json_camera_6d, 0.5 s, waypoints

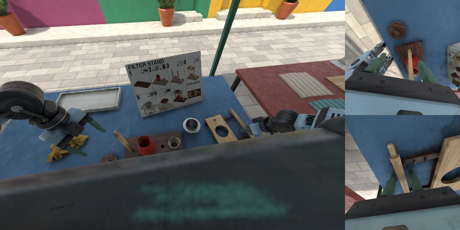R 412 80 642, -11 26 96, -95 27 -18, 35. L -288 94 415, 25 62 75, 35 -78 52, 85. Base. Camera 597, 0 -56 -83
{"right": {"position": [0.412, 0.080, 0.642], "rotation": [0.309, 0.925, -0.220, -0.945, 0.273, -0.179], "gripper": 0.035}, "left": {"position": [-0.288, 0.094, 0.415], "rotation": [-0.900, -0.132, 0.415, 0.354, -0.777, 0.521], "gripper": 0.085}, "base": [0.000, 0.000, 0.000]}

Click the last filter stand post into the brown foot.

{"right": {"position": [0.412, 0.081, 0.642], "rotation": [0.309, 0.925, -0.221, -0.946, 0.273, -0.177], "gripper": 0.003}, "left": {"position": [-0.288, 0.094, 0.415], "rotation": [-0.900, -0.132, 0.415, 0.354, -0.777, 0.521], "gripper": 0.085}, "base": [0.000, 0.000, 0.000]}
